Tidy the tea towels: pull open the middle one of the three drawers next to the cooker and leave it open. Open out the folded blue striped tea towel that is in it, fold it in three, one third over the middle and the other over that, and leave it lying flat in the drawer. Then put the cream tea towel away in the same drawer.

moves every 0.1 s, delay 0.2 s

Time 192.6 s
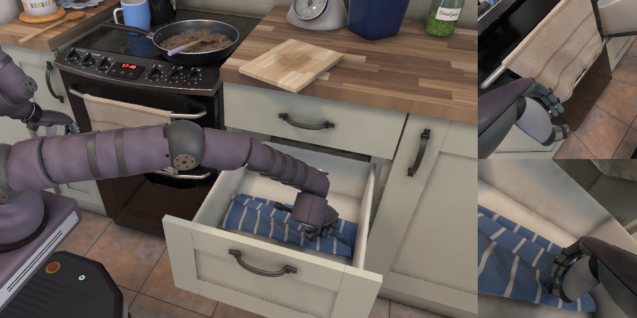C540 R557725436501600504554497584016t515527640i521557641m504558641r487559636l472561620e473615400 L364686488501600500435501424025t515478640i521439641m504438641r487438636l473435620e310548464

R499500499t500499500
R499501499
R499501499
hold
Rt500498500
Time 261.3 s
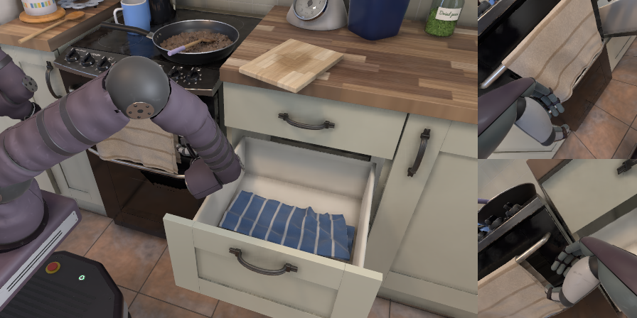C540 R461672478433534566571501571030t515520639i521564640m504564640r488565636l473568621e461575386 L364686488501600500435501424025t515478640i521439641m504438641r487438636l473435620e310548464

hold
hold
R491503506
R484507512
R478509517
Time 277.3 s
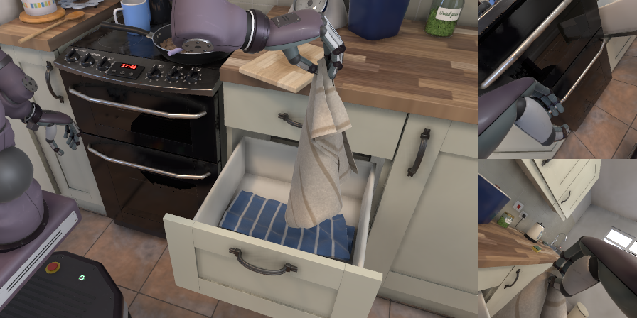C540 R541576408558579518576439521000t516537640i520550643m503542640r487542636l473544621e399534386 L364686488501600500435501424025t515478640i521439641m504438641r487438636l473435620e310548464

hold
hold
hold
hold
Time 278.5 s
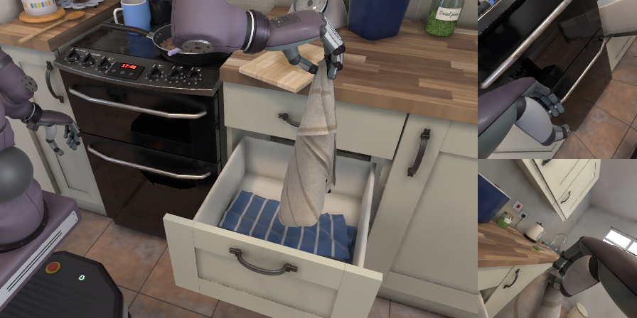C540 R541576408559579517576439521000t516537640i520550643m503542640r487542636l473544621e399534386 L364686488501600500435501424025t515478640i521439641m504438641r487438636l473435620e310548464

hold
hold
hold
hold
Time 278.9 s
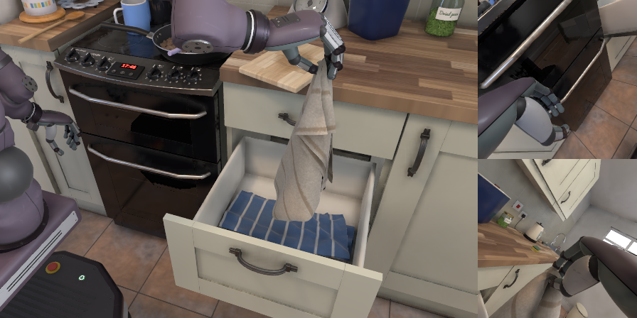C540 R541576408559579517576439521000t516537640i520550643m503542640r487542636l473544621e399534386 L364686488501600500435501424025t515478640i521439641m504438641r487438636l473435620e310548464

hold
hold
hold
hold
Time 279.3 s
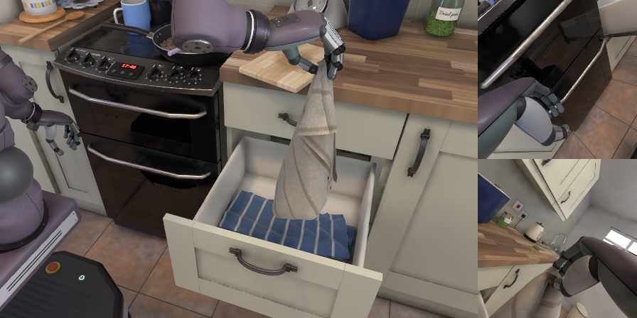C540 R541576408559579517576439521000t516537640i520550643m503542640r487542636l473544621e399534386 L364686488501600500435501424025t515478640i521439641m504438641r487438636l473435620e310548464

hold
hold
hold
hold
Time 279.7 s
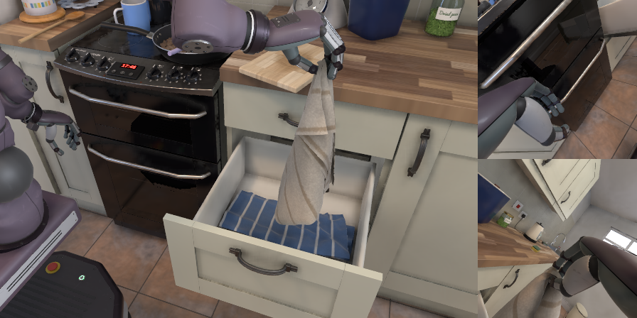C540 R541576408559579517576439521000t516537640i520550643m503542640r487542636l473544621e399534386 L364686488501600500435501424025t515478640i521439641m504438641r487438636l473435620e310548464

hold
hold
hold
hold
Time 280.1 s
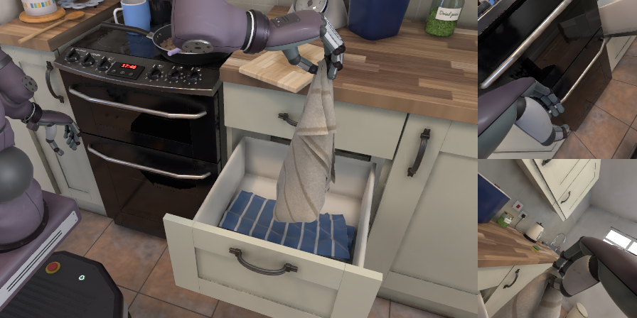C540 R541576408559579517576439521000t516537640i520550643m503542640r487542636l473544621e399534386 L364686488501600500435501424025t515478640i521439641m504438641r487438636l473435620e310548464

hold
hold
hold
hold
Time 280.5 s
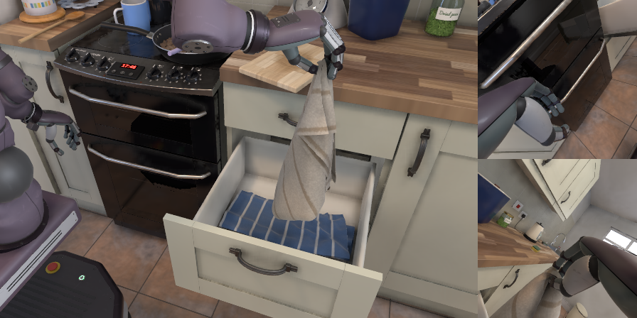C540 R541576408559579517576439521000t516537640i520550643m503542640r487542636l473544621e399534386 L364686488501600500435501424025t515478640i521439641m504438641r487438636l473435620e310548464

hold
hold
hold
hold
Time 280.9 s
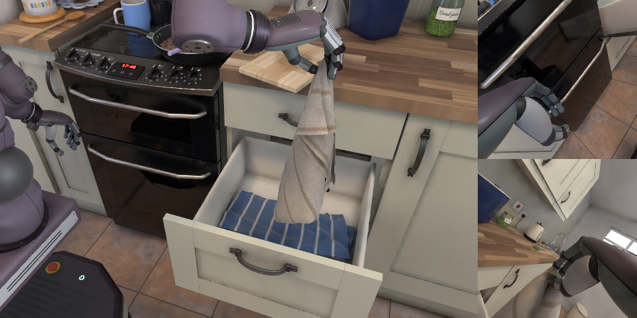C540 R541576408559579517576439521000t516537640i520550643m503542640r487542636l473544621e399534386 L364686488501600500435501424025t515478640i521439641m504438641r487438636l473435620e310548464

hold
hold
hold
hold
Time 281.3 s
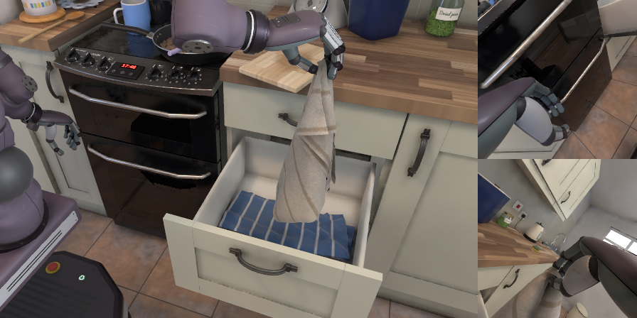C540 R541576408559579517576439521000t516537640i520550643m503542640r487542636l473544621e399534386 L364686488501600500435501424025t515478640i521439641m504438641r487438636l473435620e310548464

hold
hold
hold
hold
hold
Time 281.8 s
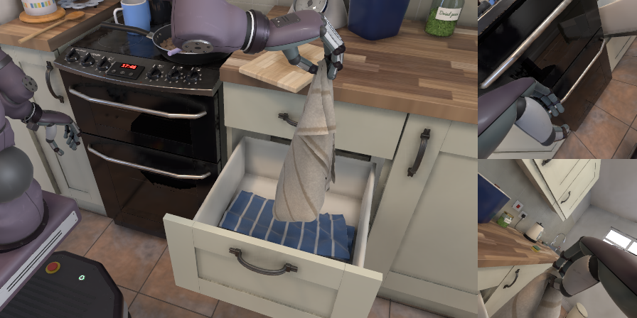C540 R541576408559579517576439521000t516537640i520550643m503542640r487542636l473544621e399534386 L364686488501600500435501424025t515478640i521439641m504438641r487438636l473435620e310548464

hold
hold
hold
hold
hold
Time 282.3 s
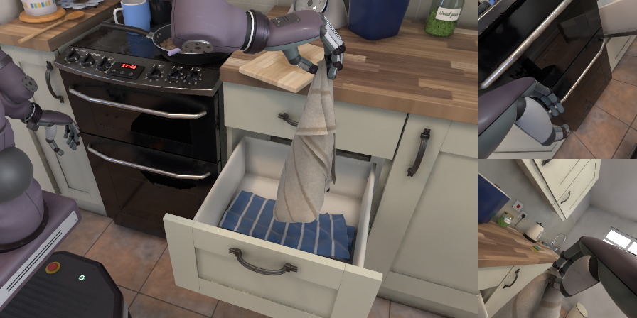C540 R541576408559579517576439521000t516537640i520550643m503542640r487542636l473544621e399534386 L364686488501600500435501424025t515478640i521439641m504438641r487438636l473435620e310548464

hold
hold
hold
hold
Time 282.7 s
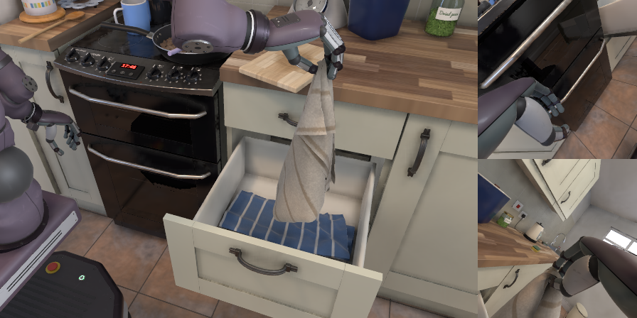C540 R541576408559579517576439521000t516537640i520550643m503542640r487542636l473544621e399534386 L364686488501600500435501424025t515478640i521439641m504438641r487438636l473435620e310548464

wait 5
R504511495500503501500
R509525490500506503500
R515541485500510504500
R517549482500511504500
R517551482500512504500
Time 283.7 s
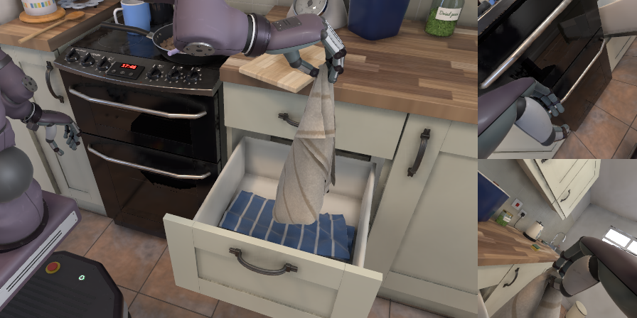C540 R542581406558580515578440518000t516537640i520550643m503542640r487542636l473544621e402534387 L364686488501600500435501424025t515478640i521439641m504438641r487438636l473435620e310548464

R515550482499512504500
R512542486499510504500
R508532490499508503500
R505523492500506502500e515505502
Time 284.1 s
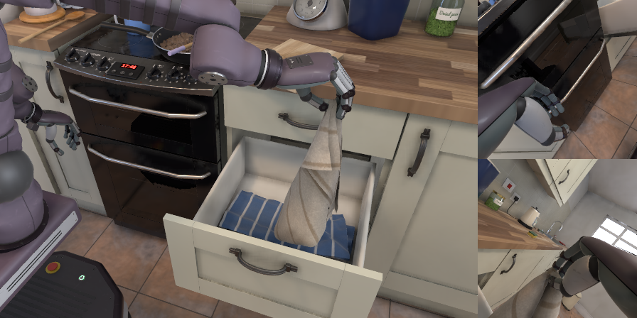C540 R548597400555583508583444508000t516537640i520550643m503542640r487542636l473544621e410537392 L364686488501600500435501424025t515478640i521439641m504438641r487438636l473435620e310548464

R503518494500504502500e513503491
R503515496500503501500e512503483
R504513498500503501500e512503481
R504516498500503502500e513505478
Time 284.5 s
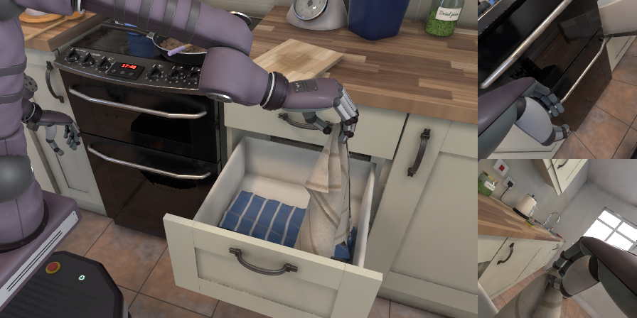C540 R550605398554584504584446503000t516537640i520550643m503542640r487542636l473544621e414538393 L364686488501600500435501424025t515478640i521439641m504438641r487438636l473435620e310548464

R503527496500505503500e518507468
R502538495501507505500
R500548497501508506500
R498553500501509506500e531518468
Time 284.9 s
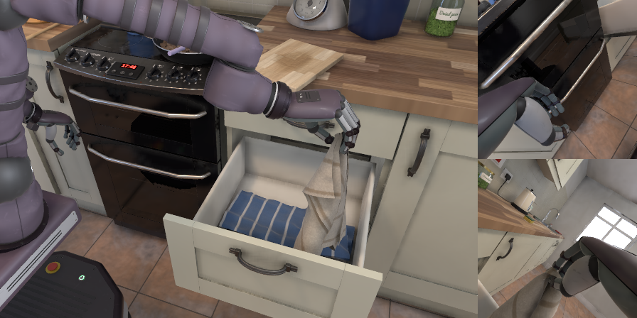C540 R551612396552586501586448499000t516537640i520550643m503542640r487542636l473544621e420540383 L364686488501600500435501424025t515478640i521439641m504438641r487438636l473435620e310548464

R494556502501510506500e531519476
R490557503501510507500
R485558504501510508500
R481557504501511508500
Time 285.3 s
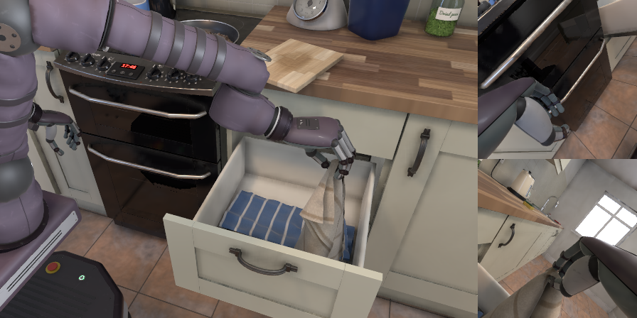C540 R551629396546589498588454490000t516537640i520550643m503542640r487542636l473544621e429545373 L364686488501600500435501424025t515478640i521439641m504438641r487438636l473435620e310548465

R478556507501511508500
R477555508501511508500
R476555508502510509500
R475555508502510509500e529528490
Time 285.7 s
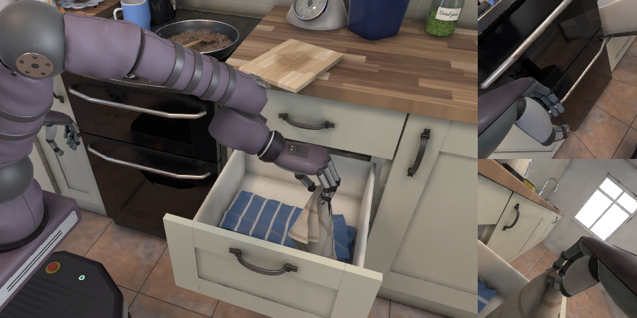C540 R546645397538592495590462481000t516537640i520550643m503542640r487542636l473544621e436550371 L364686488501600500435501424025t515478640i521439641m504438641r487438636l473435620e310548465

R474554509502510509500e530530491
R474553510502510508500e529531493
R473550512502509507500e527529496
R473547512502508507500e525528498
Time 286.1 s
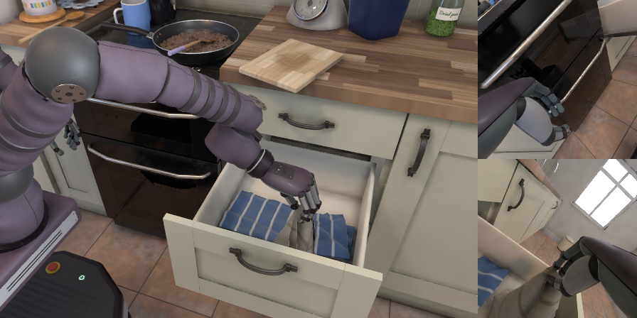C540 R538663399529596493591471470000t516537640i520550643m503542640r487542636l473544621e445558368 L364686488501600500435501424025t515478640i521439641m504438641r487438636l473435620e310548464

R471544511502507506500e522526499
R469543510503506506500
R467542510503505506500
R467541511503505506500
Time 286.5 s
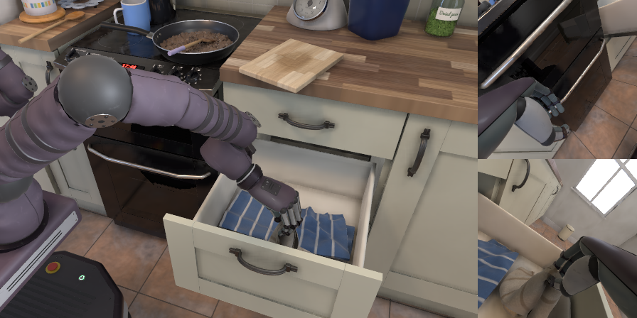C540 R530679403521598493589478461000t516537640i520550643m503542640r487542636l473544621e453567367 L364686488501600500435501424025t515478640i521439641m504438641r487438636l473435620e310548464

R466541512503505506500
R466540512502506505500e520531503
R469537511502505505500
R471534511502504504500
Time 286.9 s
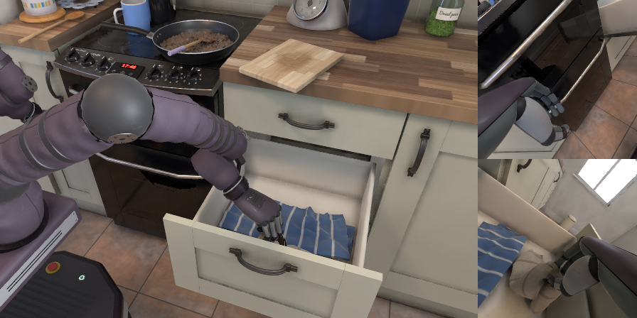C540 R518694407513599495588486455000t516537640i520550643m503542640r487542636l473544621e460576368 L364686488501600500435501424025t515478640i521439641m504438641r487438636l473435620e310548464

R475529509502503504500
R477525508502503503500
R479523507502502503500
R479522507501502503500
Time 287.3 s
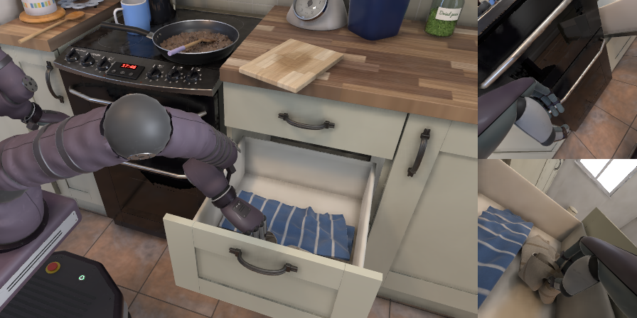C540 R510704410509600497586491451000t516537640i520550643m503542640r487542636l473544621e463583369 L364686488501600500435501424025t515478640i521439641m504438641r487438636l473435620e310548464

R480521507501502502500
R482519507501502502500e508519503
R488513504
hold
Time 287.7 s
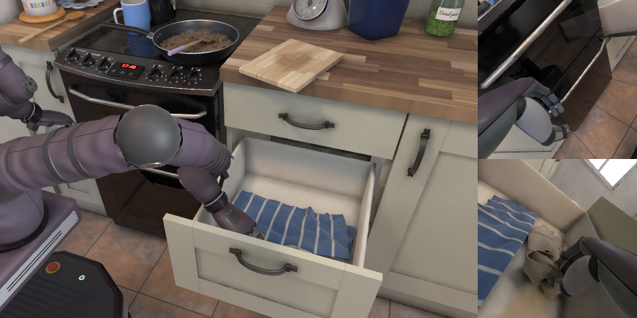C540 R502713412506600498585494448000t516538640i520550643m503542640r487542636l473544621e467590371 L364686488501600500435501424025t515478640i521439641m504438641r487438636l473435620e310548464

hold
hold
R499499500
hold
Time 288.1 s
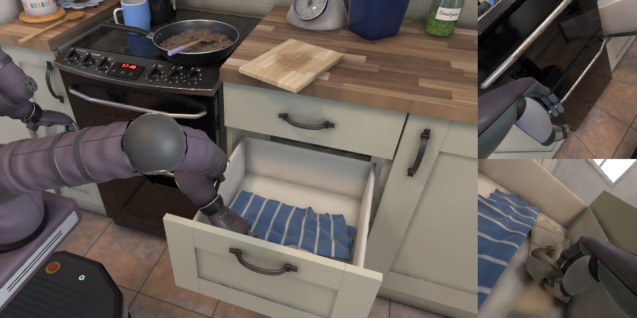C540 R500715413505600499585495447000t516538640i520550643m503542640r487542636l473544621e468592371 L364686488501600500435501424025t515478640i521439641m504438641r487438636l473435620e310548464

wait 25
R498503501t503530486i498479489m502495496r500503500l499503500
R497508502t500506496i500499496m501512500r499514502l499515502
R495510502t499474501i501518499m500532502r499533502l499535501
R495509502t499461501i500531499m500535502r500532500l500535500
Rt499463501i500528500m500523500r501520498l501521498
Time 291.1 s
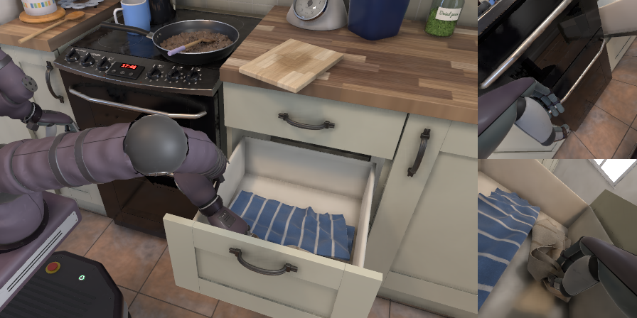C540 R500717414504600499585495447000t516538639i521553642m504549640r487552638l472555623e468593371 L364686488501600500435501424025t515478640i521439641m504438641r487438636l473435620e310548464

Rt500483498i500516498m500513498r501511498l501510498
Rt500496499i500505499m500507499r500507499
R499498499
R501490500r500502500
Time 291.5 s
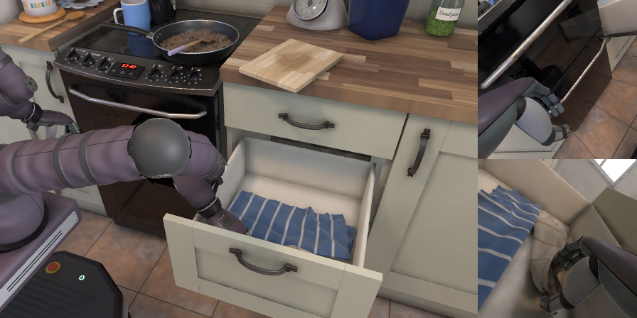C540 R499719414504600499585495447069t515499640i521583640m504582640r487582636l472586621e469595372 L364686488501600500435501424025t515478640i521439641m504438641r487438636l473435620e310548464

R502480501
R503471502e492479496
R503466502
R502461501500499499500
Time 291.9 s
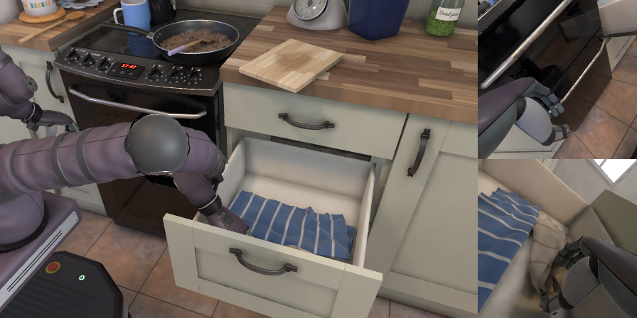C540 R499714414505600499585495447070t515499640i521584641m504585640r487585636l472587621e468591372 L364686488501600500435501424025t515478640i521439641m504438641r487438636l473435620e310548464

R501457501
R501449500499498498500e478458497
R503442501498497497500e472453498
R504437501498496496500e467450500
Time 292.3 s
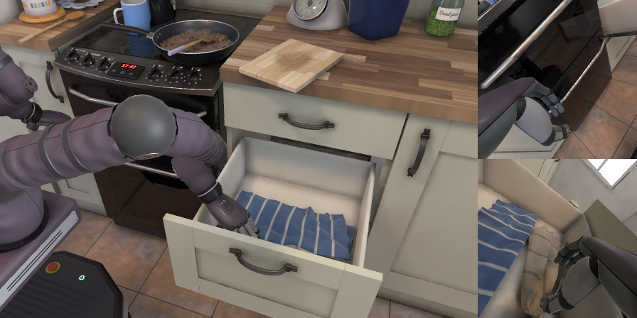C540 R500704415505600499585495448070t515499640i521584641m504585640r487585636l472587621e464584371 L364686488501600500435501424025t515478640i521439641m504438641r487438636l473435620e310548465

R504434501498496496500e463449502
R504432502498496496500e458447504
R504431501498496496500e452447507
R503430501498496496500
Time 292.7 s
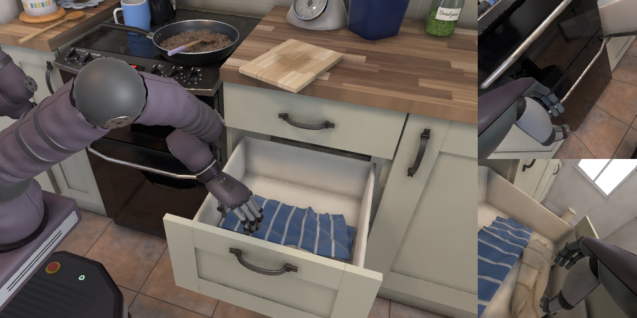C540 R502682415510599497587489452070t515499640i521584641m504585640r487585636l472587621e452564371 L364686488501600500435501424025t515478640i521439641m504438641r487438636l473435620e310548464

R502430500497496496500
R501430500497497496500
R501432500497497496500
R501439501498497496500
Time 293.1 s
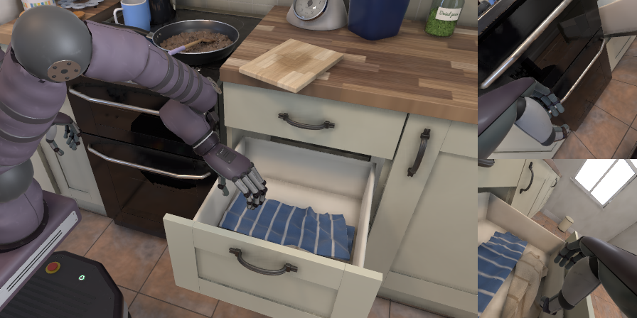C540 R503663415514599495588485455070t515499640i521584641m504585640r487585636l472587621e439552373 L364686488501600500435501424025t515478640i521439641m504438641r487438636l473435620e310548464

R501450502499497497500
R501467502e460485525
hold
R500492500500500499500
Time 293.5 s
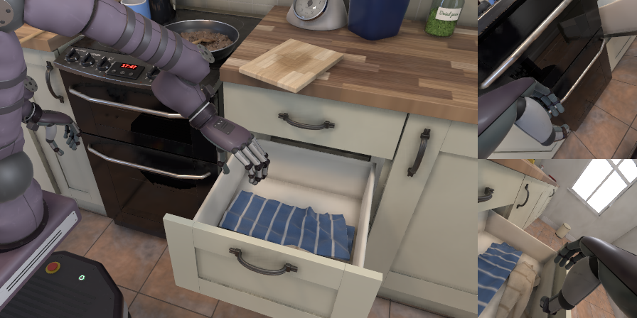C540 R504644416518598493589481459070t515499640i521584641m504585640r487585636l472587621e414538386 L364686488501600500435501424025t515478640i521439641m504438641r487438636l473435620e310548464

hold
hold
hold
hold
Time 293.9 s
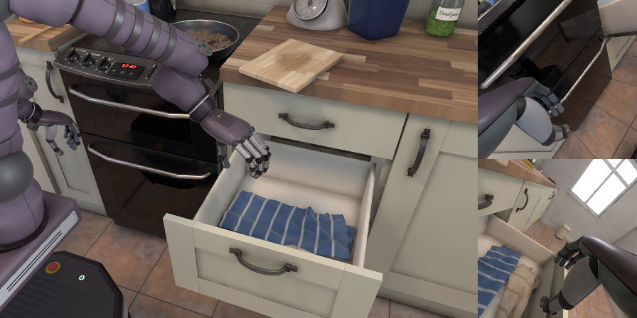C540 R505642416519598493589480459070t515499640i521584641m504585640r487585636l472587621e412537388 L364686488501600500435501424025t515478640i521439641m504438641r487438636l473435620e310548464

hold
hold
hold
hold
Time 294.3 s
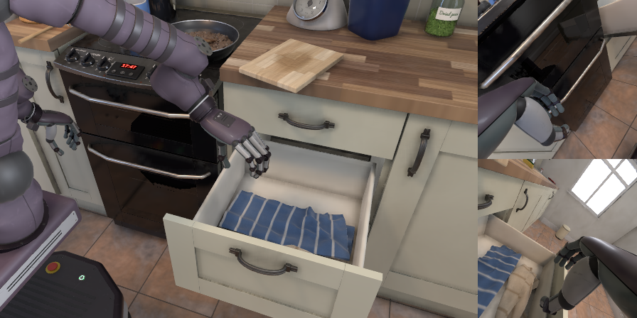C540 R505642416519598493589480459070t515499640i521584641m504585640r487585636l472587621e412537388 L364686488501600500435501424025t515478640i521439641m504438641r487438636l473435620e310548464

hold
hold
